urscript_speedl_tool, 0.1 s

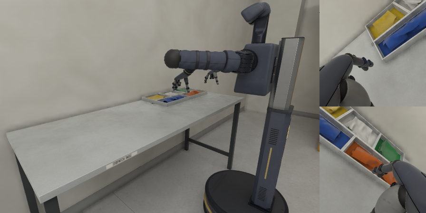R 458 250 1573, 0 100 0, -73 0 69, 96, tips 15 -12 123, 24 105 125, 6 106 125, -10 40 66, -21 39 60. L 154 251 1250, 0 100 0, 73 0 -69, 96, tips 15 12 123, 24 -106 124, 6 -106 125, -10 -41 66, -22 -39 60. Base. Camera 1211, 0 29 96, 100 0 0

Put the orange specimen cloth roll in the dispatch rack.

speedl(in_tool([0.008, -0.006, 0.001, 0.00, 0.00, 0.00]), a=5) # right
rq_move(0) # right
set_thumb([0.000, 0.000, 0.000]) # right
set_index([0.000, 0.000, 0.000]) # right
set_middle([0.000, 0.000, 0.000]) # right
set_ring([0.000, 0.000, 0.000]) # right
set_little([0.000, 0.000, 0.000]) # right
speedl(in_tool([-0.016, 0.007, -0.002, 0.04, -0.07, 0.09]), a=5) # left
rq_move(0) # left
set_thumb([0.000, 0.000, 0.000]) # left
set_index([0.000, 0.000, 0.000]) # left
set_middle([0.000, 0.000, 0.000]) # left
set_ring([0.000, 0.000, 0.000]) # left
set_little([0.000, 0.000, 0.000]) # left
set_base([0.000, 0.000, 0.00])
